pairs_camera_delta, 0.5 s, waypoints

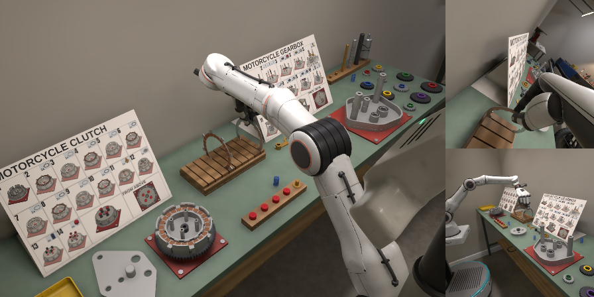R 92 -101 1309, 9 73 68, 74 -50 44, 0, tips 21 55 178, 23 76 179, 9 62 105, -14 57 93, -30 55 84. Base. Camera 1727, -1 -78 -63

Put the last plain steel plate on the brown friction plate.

position x=+1 y=-33 z=-31 rotation rx=-1.9 ry=+5.5 rz=+8.3 grip=+1 thumb thumb_x=+3 thumb_y=+32 thumb_z=-15 index index_x=+6 index_y=-34 index_z=-16 middle middle_x=+0 middle_y=+0 middle_z=-9 ring ring_x=+0 ring_y=+0 ring_z=-7 little little_x=+1 little_y=+2 little_z=-7 | base forward=+0 left=+0 turn_left=+0.0
